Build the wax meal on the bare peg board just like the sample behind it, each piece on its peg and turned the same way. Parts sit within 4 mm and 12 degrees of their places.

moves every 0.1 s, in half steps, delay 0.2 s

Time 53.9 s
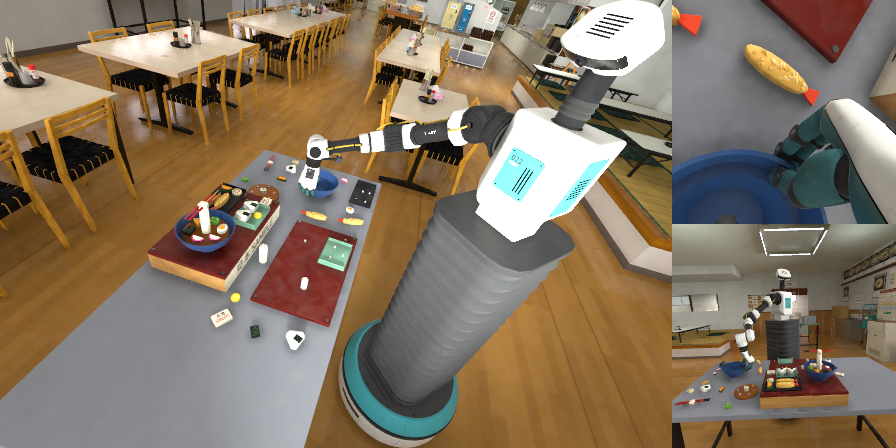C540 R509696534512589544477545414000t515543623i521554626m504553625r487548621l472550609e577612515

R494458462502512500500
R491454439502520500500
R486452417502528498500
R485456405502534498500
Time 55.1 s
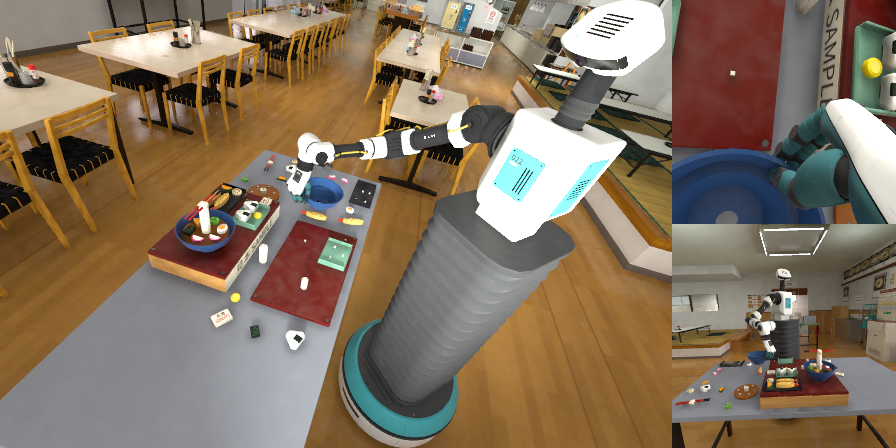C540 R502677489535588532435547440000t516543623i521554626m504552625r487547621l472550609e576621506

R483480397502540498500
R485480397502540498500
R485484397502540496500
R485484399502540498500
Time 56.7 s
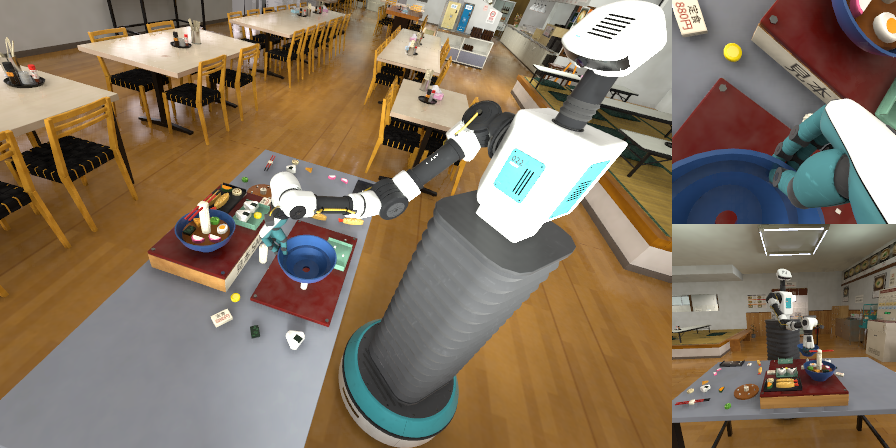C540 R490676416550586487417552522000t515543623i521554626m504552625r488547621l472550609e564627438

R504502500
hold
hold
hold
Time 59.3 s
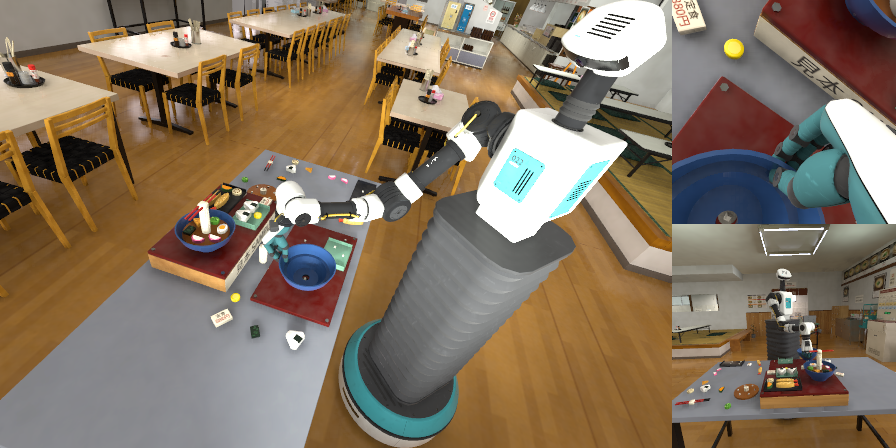C540 R491683417547586482416550520000t515543623i521554626m504552625r488547621l472550609e568632443

R504508498
R506512498500500500500
R504494498t502534480i498475487m500491495r500499499
hold
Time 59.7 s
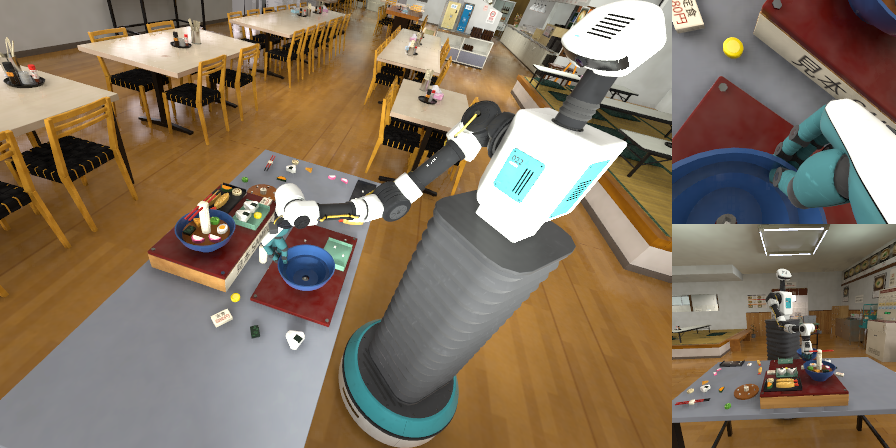C540 R491685417547587482416550520000t515543623i521554626m504552625r488547621l472550609e567631443

hold
hold
hold
hold
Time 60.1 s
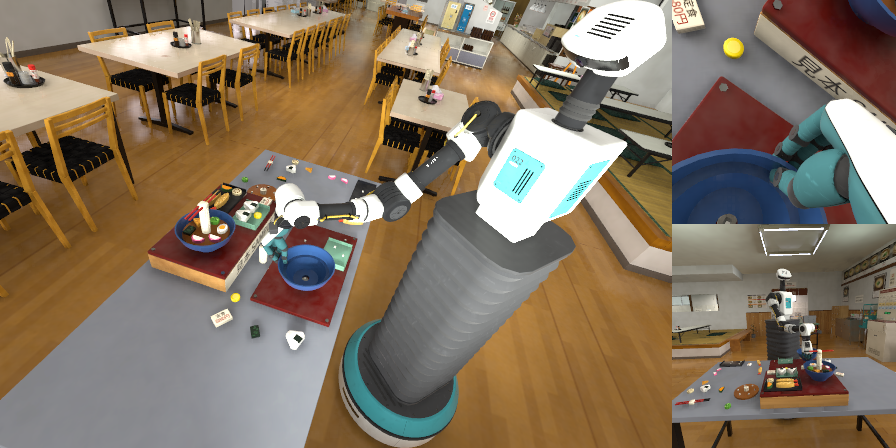C540 R491684417547587482416550520000t515543623i521554626m503552625r488548621l472550609e567631443

R506496498
R506492498
R506488498
R504486498502500504500
R504484498504500506500
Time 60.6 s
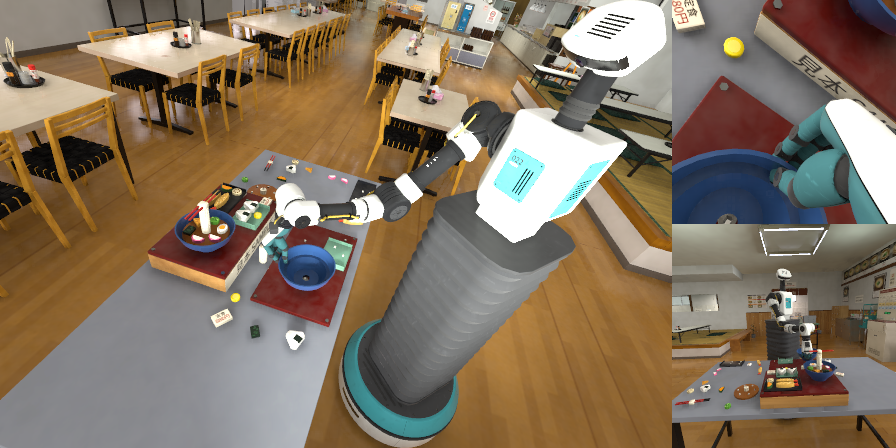C540 R491684417547587482416550520000t515543623i521554626m503552625r488548621l472550609e568632443

R504482498504498508500
R504488498
R504498498
R502506498500500500500
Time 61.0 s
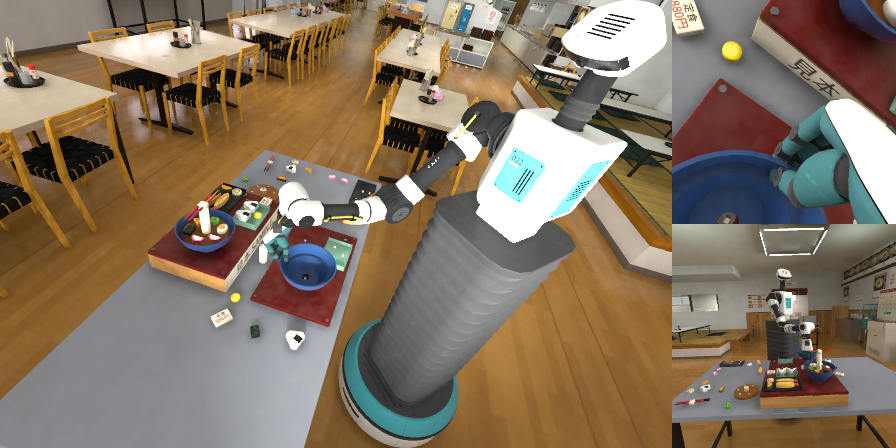C540 R492682417543589484413545520000t515543623i521554626m503552625r488548621l472550609e570633442

R502508500
R502508500
R504508500
R504508500
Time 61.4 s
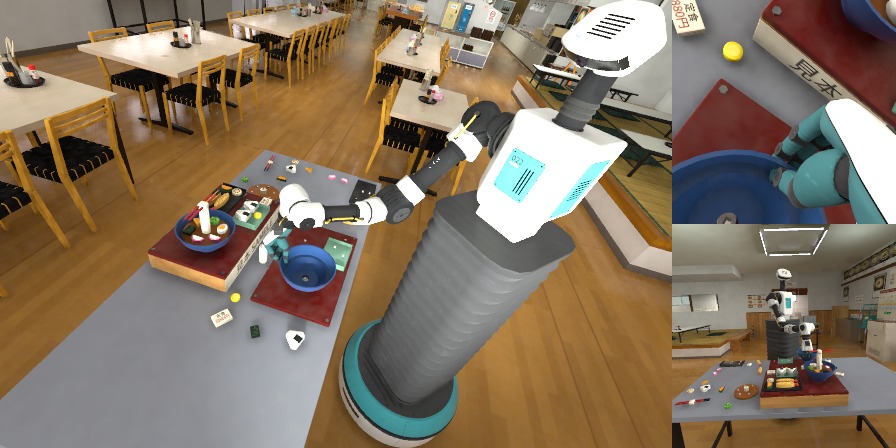C540 R492684417542589484413545520000t515543623i521554626m503552625r488548621l472550609e570633442

R502508500
R502508500r500499500
R502508498
R502508498
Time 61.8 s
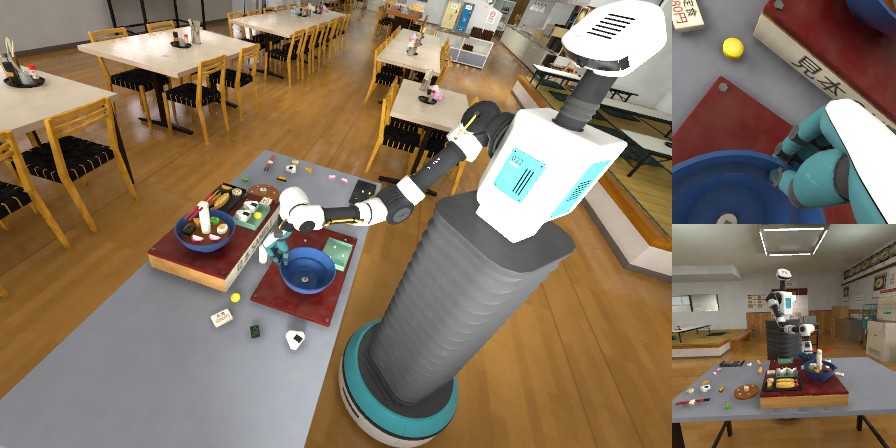C540 R492686417542589484413545521000t515543623i521554626m503552625r488548621l472550609e570634442

R502508500
R502508500
R504508500
R504508500
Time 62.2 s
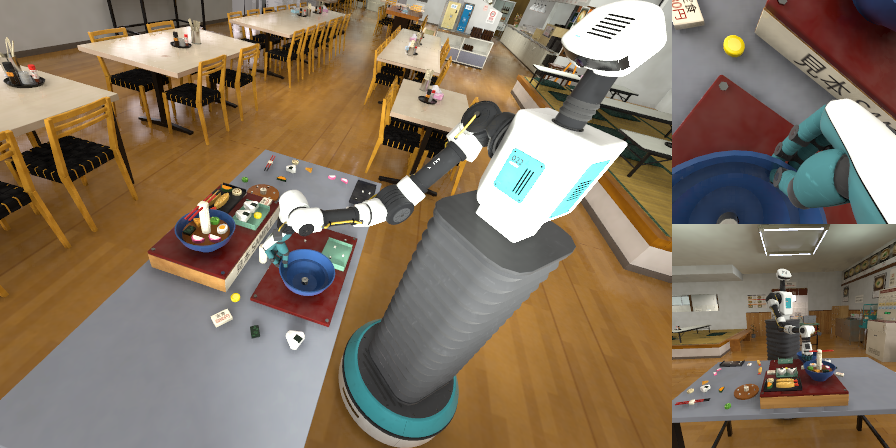C540 R492688417542589484413545520000t515543623i521554626m503552625r488548622l472550609e570633442

R502508500
R502508500
R502508498
R502508498
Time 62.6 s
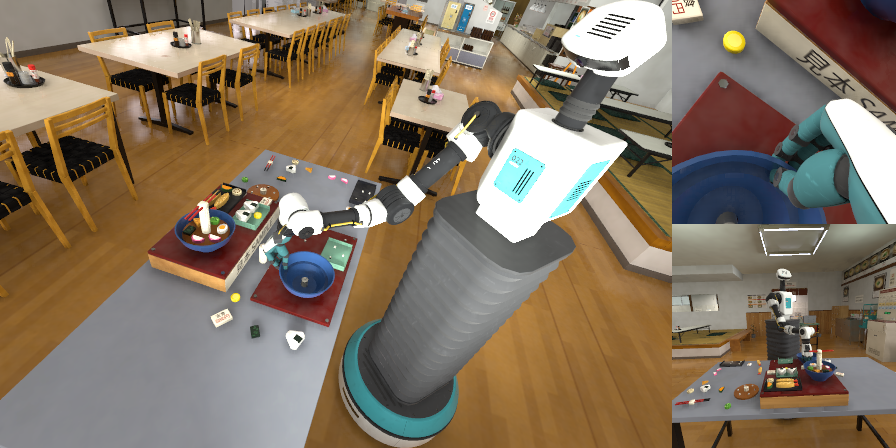C540 R492691417542589484413545521000t515543623i521554626m503552625r488548622l472550609e571634442

R502506498
R504504500
hold
hold
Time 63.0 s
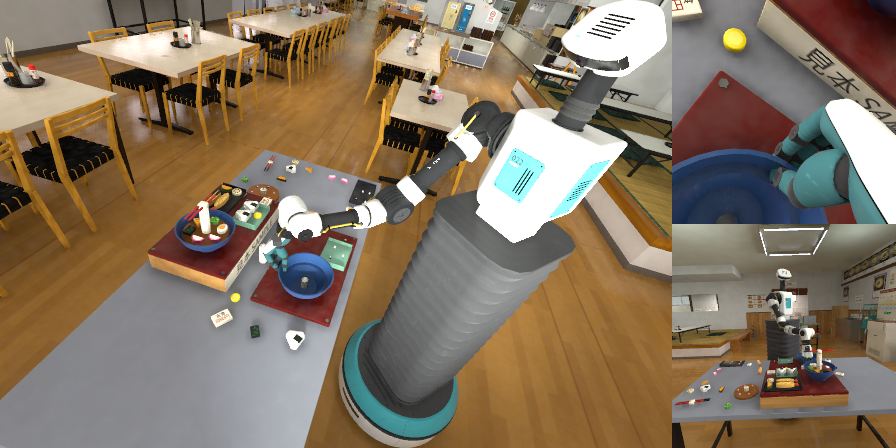C540 R491693417542589484413545521000t515543623i521554626m503552625r488548621l472550609e570633442

R506498498502500500500t501519491i499485494m501495498
R504494498t500502500i500499500m500499500r500499500
R504492500t500498500i500502500m500502500r500502500l500502500
R500486500t500497500i499504500m500504500r500505500l500504500
R494474504t500491500i500510500m500510500r500512500l499513500
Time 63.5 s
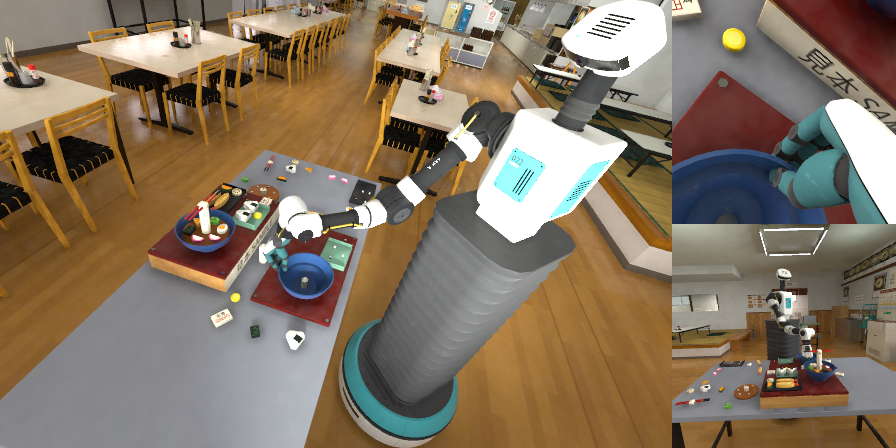C540 R491693417542589485413544521000t515542624i522554626m503553625r488548622l472550609e570633441

R488464505t500484500i500515499m500514500r500516501l499514500
R490472503t500487500i499510499m500511500r500512500l500511500
Rt500493500i499504499m501505500r500509500l501509500
Ri500499500
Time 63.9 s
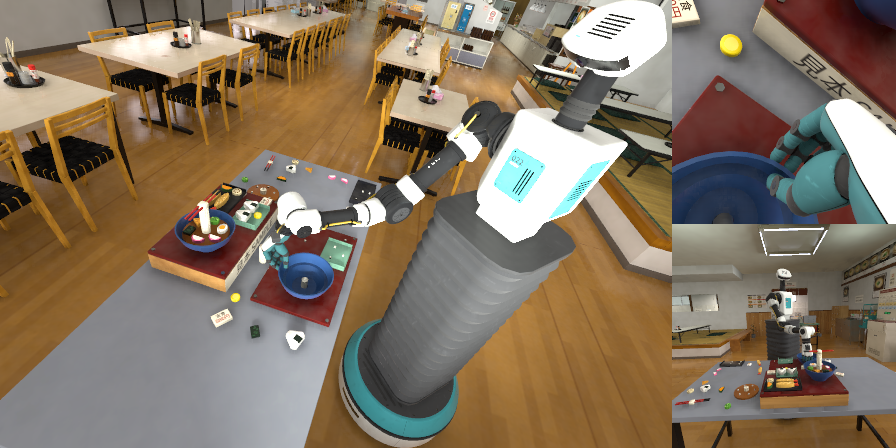C540 R490688418542589485413545521020t515530624i522567625m503565625r488561622l471563609e568632442

R502496500r500503500
hold
R502488502
R500478502500498500500
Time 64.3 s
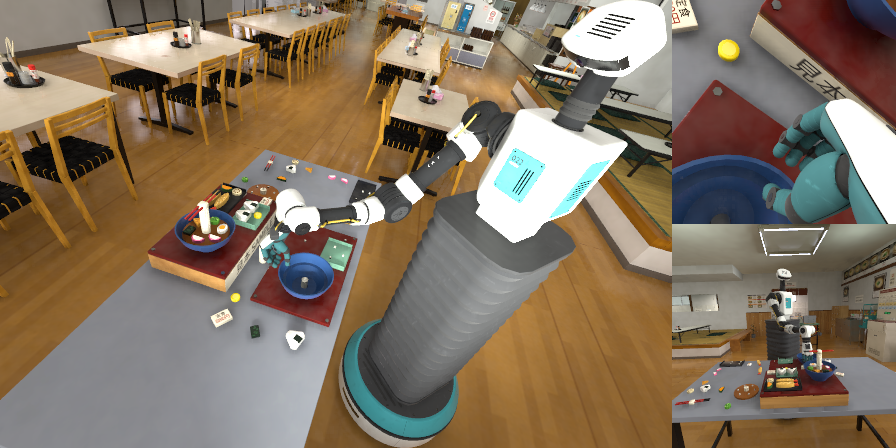C540 R489688418542589485413545521026t515526624i521568625m504567625r488567622l472569609e568632442

R508464508500492502500
R523456517500482502500
R548456531500470502500t500502500i500499500
R572460542502456502500t500507499i499497500m500499500
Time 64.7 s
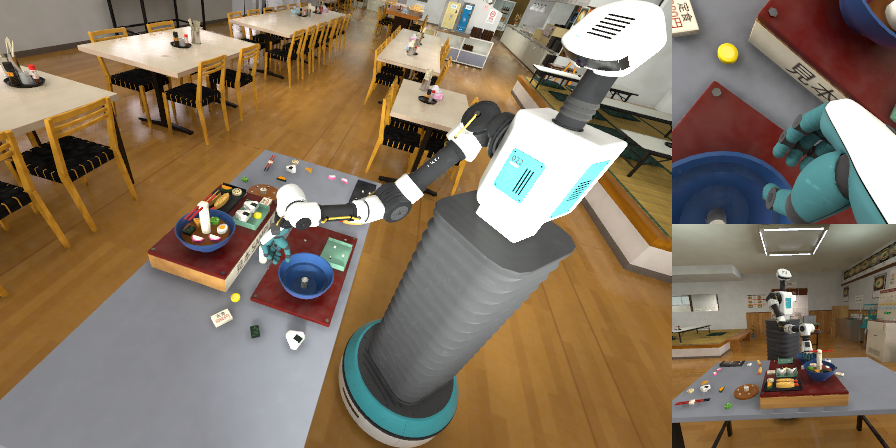C540 R490683419542590486412544518026t515526624i521567625m504567625r488568622l472569609e568632443

R592470547502448502500t500502500i500499500m500499500
R600480547502444502500t500498500m500500501
R602488547502444502500t500496501i500501500
R602494545502446502500
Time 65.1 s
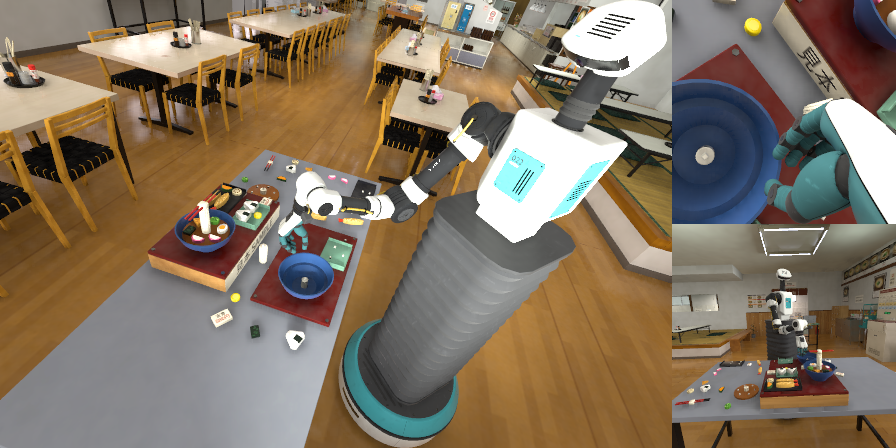C540 R507676429542591503410542487021t515530624i521566625m504566625r488568622l472570609e582642457

R602500545500446500500m500500499
R604504547500444500500m500500499
R602506545500446502500
R598510541500450502500
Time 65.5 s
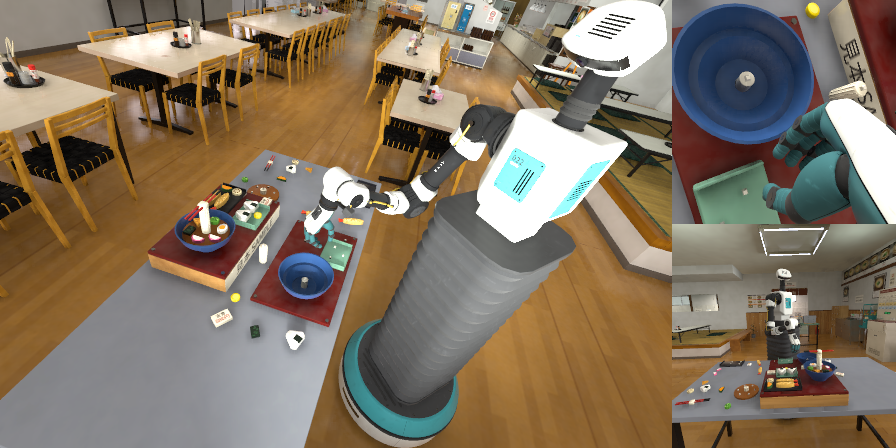C540 R527676439536592518421540454025t515527625i521566625m504567625r488568622l472570609e597646474

R588512537500454502500
R574514532500462500500
R557514523500470500500
R537516514498480500500
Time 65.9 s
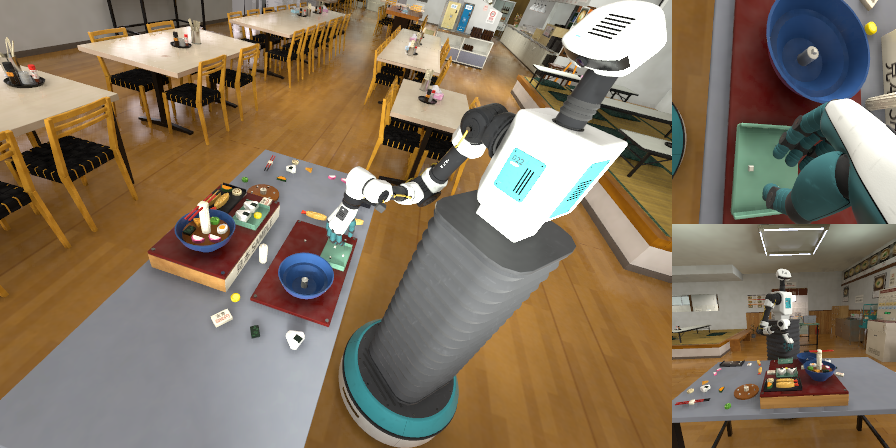C540 R544679448526592528438539431025t515527625i521566625m504567625r488568622l472570609e611643490

R524512507498488500500
R510506503
hold
hold
